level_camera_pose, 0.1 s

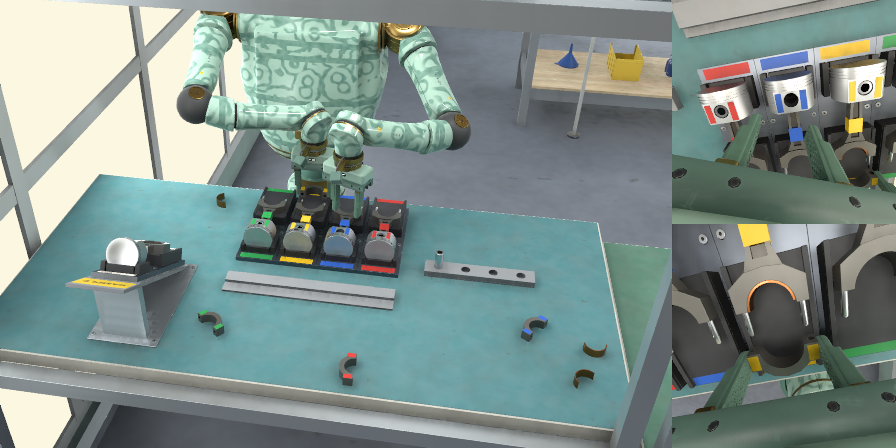R -48 1084 1723, 0 100 0, -99 0 16, 71. L 34 1017 1536, -1 100 -1, -84 0 53, 50. Base. Camera 1152, 0 57 82, 100 -1 0
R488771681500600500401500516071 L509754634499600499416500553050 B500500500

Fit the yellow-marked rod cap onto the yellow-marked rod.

R488771680501600500401501516055
